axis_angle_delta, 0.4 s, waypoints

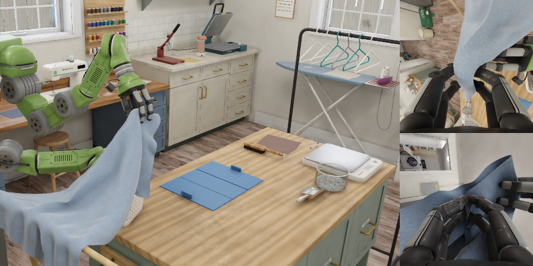R 688 255 1328, 88 0 47, -47 0 88, 0, tips 18 -1 147, 18 7 148, -18 5 147, -18 -5 147. L 681 276 1419, 54 0 -84, -84 0 -54, 0, tips 18 7 147, 18 -8 148, -18 -6 148, -18 10 147. Camera 1706 -711 1924, -58 73 -36, 77 64 5

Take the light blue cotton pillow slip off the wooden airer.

right position: -0.3 -0.4 0.8; rotation: 0.86 0.26 0.44 3.9; thumb: 0.0 3.3 -2.5; index: 0.0 -4.7 -4.0; middle: 0.0 -4.4 -3.7; ring: 0.0 4.4 -3.8
left position: 0.2 0.0 0.4; rotation: -0.98 0.21 0.00 6.7; thumb: 0.0 -3.5 -2.5; index: 0.0 4.7 -4.0; middle: 0.0 4.8 -4.1; ring: 0.0 -4.9 -3.9
